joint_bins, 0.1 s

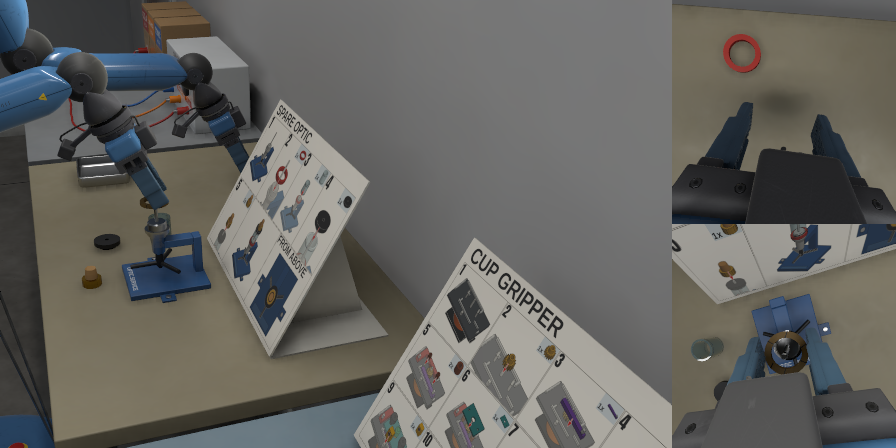R joints -25 9 98 0 -81 0, 538 -7 163, 40 18 -90, 42 -91 0, 45. L joints 23 12 76 0 -63 0, 562 418 62, 39 16 -91, 39 -92 0, 64. Torso joints 845. Base. Camera 1040 -1197 702, -15 89 -42, 98 17 2

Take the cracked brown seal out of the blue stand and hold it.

128 129 133 128 122 128 96 128 128 128 128 128 128 174 128 128 128 128
